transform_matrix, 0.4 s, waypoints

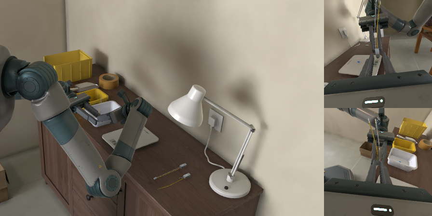R 454 -358 137, 42 73 -54, 86 -50 0, 13. L 466 -336 115, -49 -85 -21, -86 50 0, 30. Camera -1080 -758 1114, 86 8 -50, 14 -99 8
right matrix: 0.273 0.864 0.422 0.454 0.467 -0.503 0.728 -0.358 0.841 -0.002 -0.541 0.137; gripper: 0.013
left matrix: -0.106 -0.864 -0.492 0.466 -0.177 0.503 -0.846 -0.336 0.979 -0.002 -0.206 0.115; gripper: 0.030

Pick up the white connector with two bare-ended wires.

right matrix: 0.276 0.864 0.421 0.454 0.468 -0.503 0.726 -0.358 0.839 -0.003 -0.544 0.136; gripper: 0.000
left matrix: -0.105 -0.864 -0.492 0.467 -0.177 0.503 -0.846 -0.336 0.979 -0.002 -0.206 0.116; gripper: 0.000
